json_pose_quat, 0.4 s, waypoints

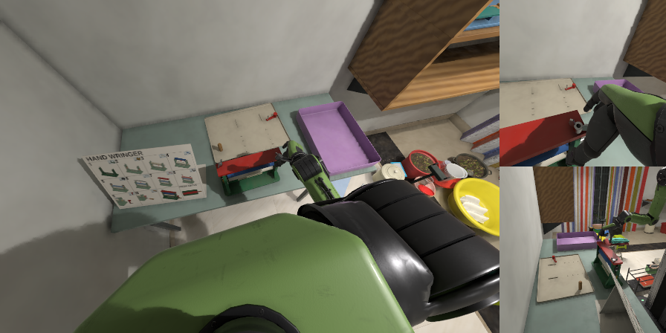R 408 -249 212, 29 27 -92, 76 -65 5, 54, tips 15 0 124, 15 94 126, 7 44 74, -10 40 66. Base. Camera 109 -19 828, 42 -13 -90, -29 -96 0
{"arm": {"position": [0.408, -0.249, 0.212], "rotation": [0.061, -0.888, -0.414, -0.191], "gripper": 0.054, "thumb": [0.015, 0.000, 0.124], "index": [0.015, 0.094, 0.126], "middle": [0.007, 0.044, 0.074], "ring": [-0.010, 0.040, 0.066]}, "base": [0.000, 0.000, 0.000]}

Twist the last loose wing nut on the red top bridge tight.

{"arm": {"position": [0.388, -0.243, 0.220], "rotation": [0.023, -0.843, -0.537, -0.016], "index": [0.015, 0.094, 0.125], "ring": [-0.010, 0.040, 0.065]}}
